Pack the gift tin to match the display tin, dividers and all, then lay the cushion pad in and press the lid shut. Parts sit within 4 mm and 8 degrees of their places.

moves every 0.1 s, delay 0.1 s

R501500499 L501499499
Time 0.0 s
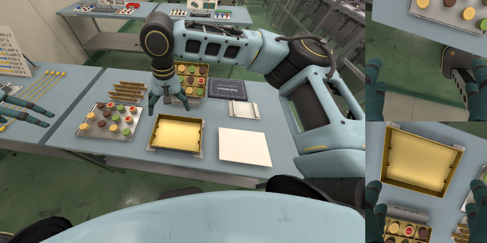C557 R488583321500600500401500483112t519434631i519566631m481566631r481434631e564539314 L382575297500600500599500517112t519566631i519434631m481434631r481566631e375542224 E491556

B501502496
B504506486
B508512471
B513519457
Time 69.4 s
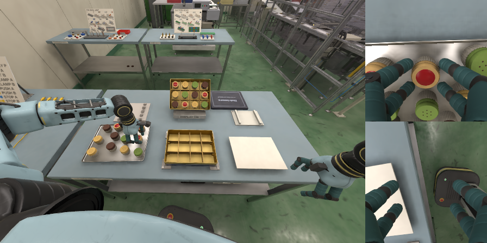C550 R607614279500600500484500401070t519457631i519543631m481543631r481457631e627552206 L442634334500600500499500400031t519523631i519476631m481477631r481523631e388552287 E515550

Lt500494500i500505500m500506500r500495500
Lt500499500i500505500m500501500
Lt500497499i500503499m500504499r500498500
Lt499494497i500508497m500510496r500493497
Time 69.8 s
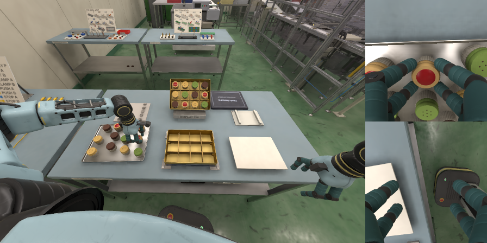C550 R607614280500600500484500401070t519457631i519543631m481543631r481457631e627552206 L442634334500600500499500400022t519518632i519480632m481481632r481519631e388552287 E515550

Lt499490496i500513495m500516494r500488495
L500498499t500489496i500515494m500517493r500486494
L500489499i500514495
L501479499r500488496
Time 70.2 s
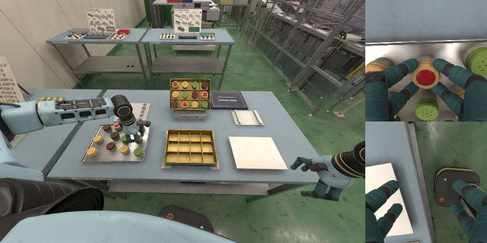C550 R607614279500600500484500401070t519457631i519543631m481543631r481457631e627552206 L442634334500600500499500400018t519517631i519482631m481483631r481517630e388552287 E515550

L508467500m500515494
L519462500501500500500
L535467502503500500500
L549478502506500500500e524486529
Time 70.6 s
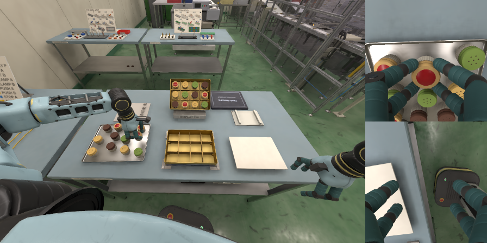C550 R607614280500600500484500401070t519457631i519543631m481543631r481457631e627552206 L445625335500600501499501400018t520516631i519482631m481483631r481517630e388551287 E515550

L558490503507500500500
L561496503507500500500
L562499503507500499500
L561500503507500499500
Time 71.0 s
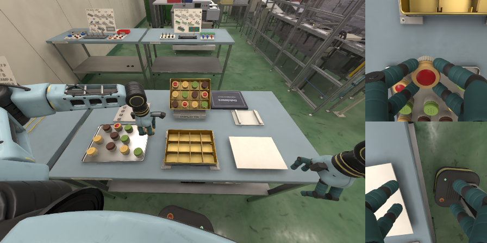C550 R607614280500600500484500401070t519457631i519543631m481543631r481457631e627552206 L463619336499600508499508400018t520516631i519482631m481483631r481517630e397546298 E515550

L557504502507500499500
L550509502506500499500
L534516501e531503517
L519520500
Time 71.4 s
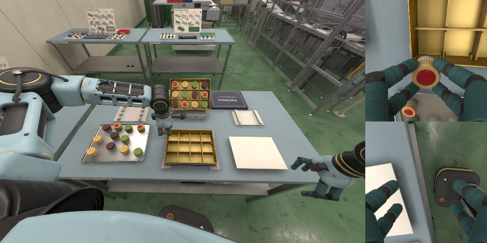C550 R607614279500600500484500401070t519457631i519543631m481543631r481457631e627552206 L483620338499599515499515401018t520516631i519482631m481483631r481517630e412545309 E515550

L506516500
hold
hold
L499500499501501499500
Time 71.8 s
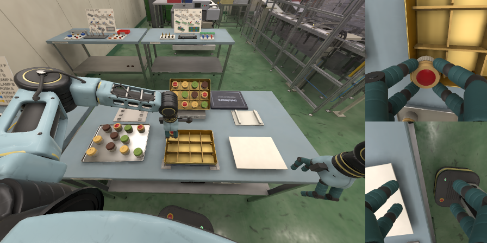C550 R607614279500600500484500401070t519457631i519543631m481543631r481457631e627552205 L488626338499599517499517401018t520516631i519482631m481483631r481517630e418547312 E515550

hold
hold
L499507500
L499514500
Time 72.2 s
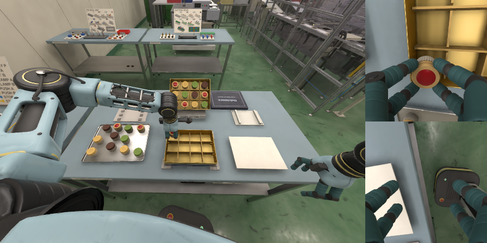C550 R607614279500600500484500401070t519457631i519543631m481543631r481457631e627552205 L488626338500598518498518402018t520516631i519482631m481483631r481517630e417547312 E515550

L499520500
L499519499
L499513499
hold
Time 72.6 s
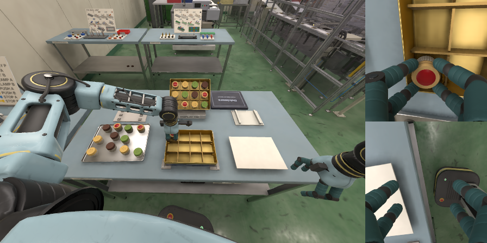C550 R607614279500600500484500401070t519457631i519543631m481543631r481457631e627552205 L488632339500598517498517402018t520516631i519482631m481483631r481517630e418549312 E515550

hold
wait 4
L498499500
hold
hold
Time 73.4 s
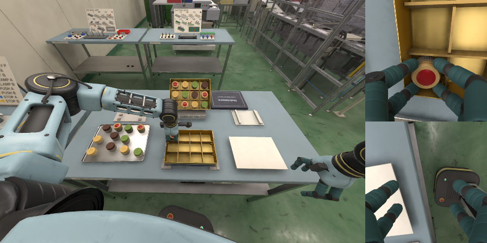C550 R607614279500600500484500401070t519457631i519543631m481543631r481457631e627552205 L488633339500598518498518402018t520516631i519482631m481483631r481517630e418550312 E515550

hold
Lt499493498i501510496m501511496r501491497
Lt500498499i500504499m500504499r500497499
Lt500501500i500499500m500499500r500501500
Lt500503500i500497500m500497500r500503500
Lt500504500i500495500m500495500r500505500
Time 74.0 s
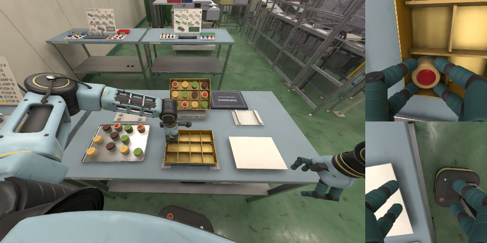C550 R607614279500600500484500401070t519457631i519543631m481543631r481457631e627552205 L487633339500598518498518402021t520518631i519481631m481482631r481518630e418550312 E515550

hold
Lt500502500r500502500
Li500497500r500499500
Lm500498500r500499500
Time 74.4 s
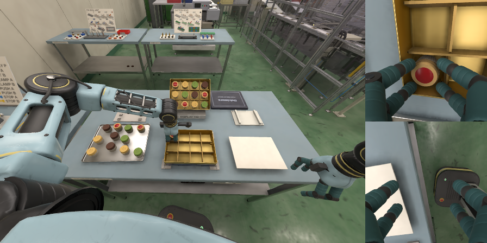C550 R607614279500600500484500401070t519457631i519543631m481543631r481457631e627552206 L488633339500598518498518402027t520522631i519478630m481479631r481522630e418550312 E515550

L499499500i500497500m500497500
L499497500
L499494500i500496501
L498490500m500497500
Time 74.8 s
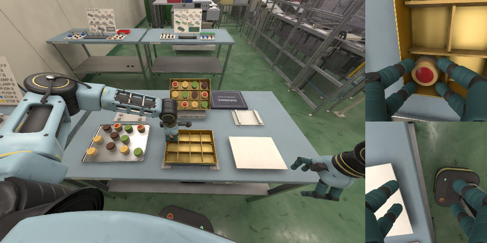C550 R607614279500600500484500401070t519457631i519543631m481543631r481457631e627552206 L488633339500598518498518402028t520522631i519478630m481478631r481521630e418550312 E515550

L494484498
L486478496
L469477493498500500500t500501500i500501500m500501500e470489484
L450481491496499501500i500502500r500501500e458491475
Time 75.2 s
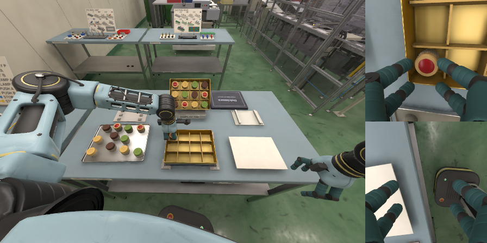C550 R607614279500600500484500401070t519457631i519543631m481543631r481457631e627552205 L485627338500598518498518402031t520522631i519475631m481476631r481521631e415548311 E515550

L438489488495499500500t499501500
L432495486495500500500t499501500r500502500
L431499486495500500500
L430500487495500501500
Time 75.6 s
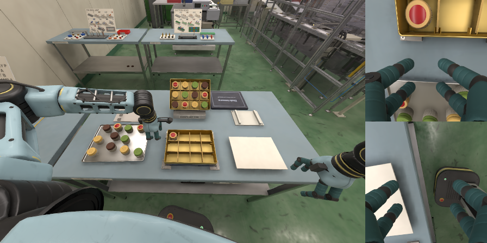C550 R607614279500600500484500401070t519457631i519543631m481543631r481457631e627552205 L465623334501599513499513401030t519523631i519477631m481477631r481523631e399547300 E515550

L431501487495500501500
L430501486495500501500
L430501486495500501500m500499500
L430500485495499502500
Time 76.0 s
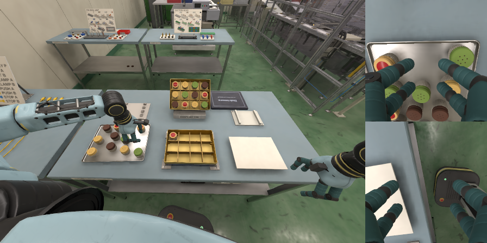C550 R607614279500600500484500401070t519457631i519543631m481543631r481457631e627552206 L441623330501600508499508400030t519523631i519477631m481477631r481523631e384552280 E515550

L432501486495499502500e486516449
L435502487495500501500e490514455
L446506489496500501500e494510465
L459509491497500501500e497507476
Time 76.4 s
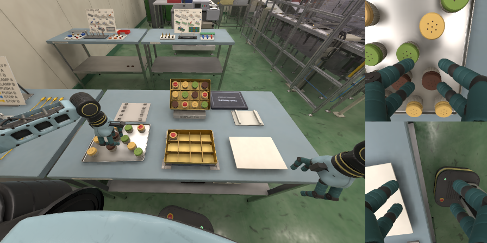C550 R607614280500600500484500401070t519457631i519543631m481543631r481457631e627552206 L418624325501600502499502400030t519523631i519477631m481476631r481523631e378557261 E515550

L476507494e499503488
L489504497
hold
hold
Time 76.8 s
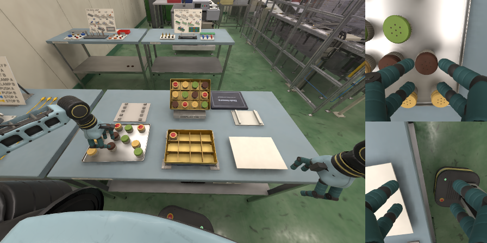C550 R607614280500600500484500401070t519457631i519543631m481543631r481457631e627552206 L410626323501600500499500400030t519523631i519477631m481476631r481523631e377559255 E515550

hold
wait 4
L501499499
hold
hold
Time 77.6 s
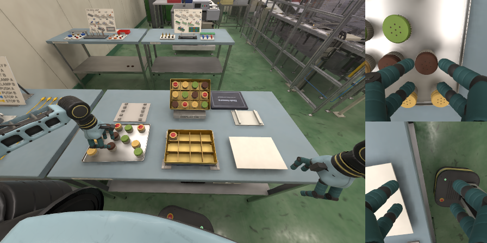C550 R607614280500600500484500401070t519457631i519543631m481543631r481457631e627552206 L410626323500600500499500400030t519523631i519477631m481476631r481523631e377558255 E515550

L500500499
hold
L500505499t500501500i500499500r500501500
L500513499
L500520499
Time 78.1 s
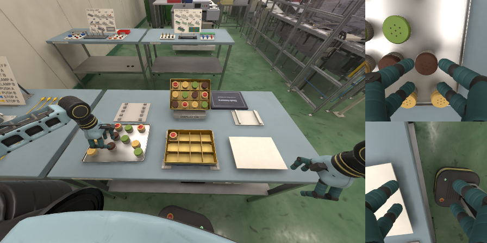C550 R607614280500600500484500401070t519457631i519543631m481543631r481457631e627552206 L410626323500600500499500400031t519524631i519477631m481476631r481524631e377558255 E515550

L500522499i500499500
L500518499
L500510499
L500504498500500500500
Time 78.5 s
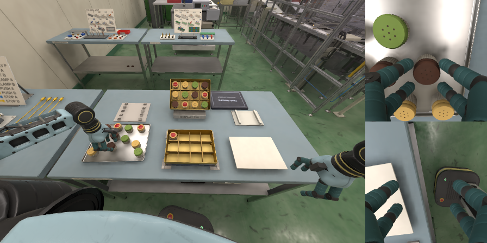C550 R607614280500600500484500401070t519457631i519543631m481543631r481457631e627552206 L410633323500600500499500400033t519524631i519476631m481476631r481524631e378558257 E515550

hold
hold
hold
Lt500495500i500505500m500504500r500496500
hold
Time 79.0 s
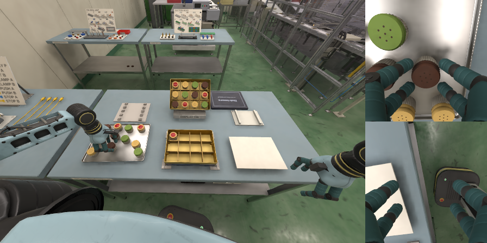C550 R607614280500600500484500401070t519457631i519543631m481543631r481457631e627552206 L410635323500600500499500400032t519524631i519476631m481476631r481524631e378558257 E515550

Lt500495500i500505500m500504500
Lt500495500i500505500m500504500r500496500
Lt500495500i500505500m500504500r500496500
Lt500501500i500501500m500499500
